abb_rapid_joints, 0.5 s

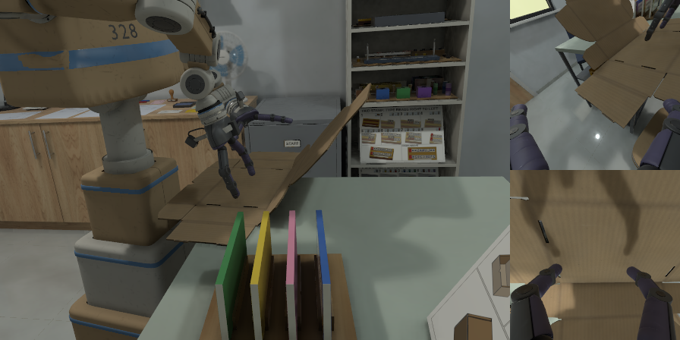R joints 85 -8 -117 101 -67 -30 105, 330 -29 834, 33 7 -94, -6 100 5, 100, tips 0 -59 146, 0 58 147. L joints -48 38 7 116 -19 9 97, 271 296 845, 76 -51 -41, -62 -75 -22, 126, tips 0 100 127, 0 -102 128. Torso joints 541. Base. Camera 683 -842 1169, -35 88 -33, 94 34 -7
T_ROB_R: MoveAbsJ [85.0,-7.6,-116.9,101.1,-67.4,-30.1,105.4], vmax, fine, tool0;
T_ROB_R: g_MoveTo 100.2;
T_ROB_R: Set_thumb [0.0,-59.2,145.9];
T_ROB_R: Set_index [0.0,57.6,147.1];
T_ROB_L: MoveAbsJ [-48.2,37.5,7.3,115.6,-18.9,9.2,97.5], vmax, fine, tool0;
T_ROB_L: g_MoveTo 126.1;
T_ROB_L: Set_thumb [0.0,100.2,126.9];
T_ROB_L: Set_index [0.0,-102.4,128.5];
Set_torso [540.6];
Set_base [0.0,0.0,0.0];

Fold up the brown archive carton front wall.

T_ROB_R: MoveAbsJ [82.8,-9.2,-114.7,76.4,-65.6,-2.4,82.5], vmax, fine, tool0;
T_ROB_R: g_MoveTo 99.6;
T_ROB_R: Set_thumb [0.0,-58.8,145.4];
T_ROB_R: Set_index [0.0,57.8,147.1];
T_ROB_L: MoveAbsJ [-46.6,32.5,1.0,106.8,-17.6,14.8,88.4], vmax, fine, tool0;
T_ROB_L: Set_thumb [0.0,101.8,125.7];
T_ROB_L: Set_index [0.0,-101.9,128.3];
Set_base [-0.1,0.0,0.0];
